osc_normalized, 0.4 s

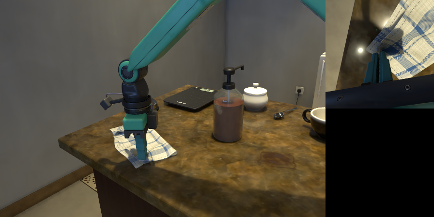R 496 175 1028, 0 0 -100, 57 -82 0, 2. Camera 38 559 1386, 65 -66 -37, -73 -68 -7

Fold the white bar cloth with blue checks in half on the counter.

[0.015, 0.043, -0.056, 0.000, 0.000, -0.283, 0.70]
